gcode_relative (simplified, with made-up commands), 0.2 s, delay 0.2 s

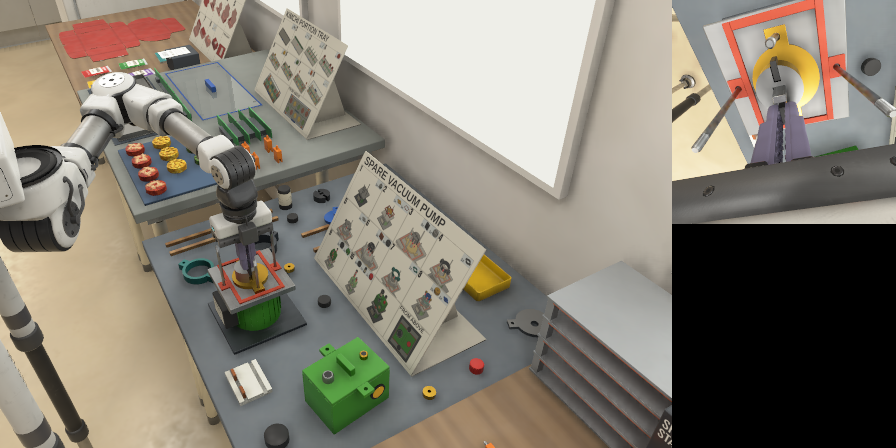R 569 -44 177, 0 0 -100, 100 0 0, 5. Base. Camera 314 -945 953, 36 71 -60, 88 -48 -3

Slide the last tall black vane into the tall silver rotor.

G91 G1 X-0.1 Y0.0 Z-3.0 A0.0 B0.0 C0.0 S0.0
